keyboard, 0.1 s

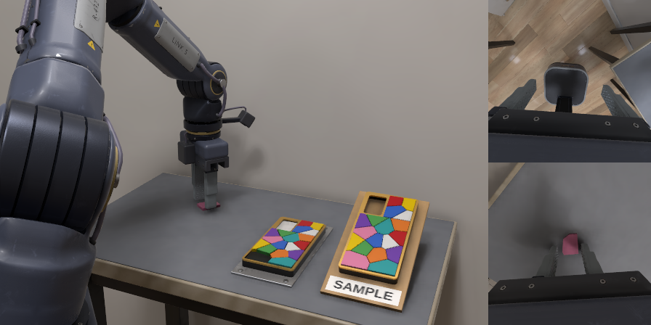R -75 417 988, 0 100 0, 50 0 -87, 38. L -512 186 798, 0 100 0, 93 0 37, 110. Base. Camera 437, 0 33 94, 100 0 0

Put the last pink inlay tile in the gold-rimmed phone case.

R> f1
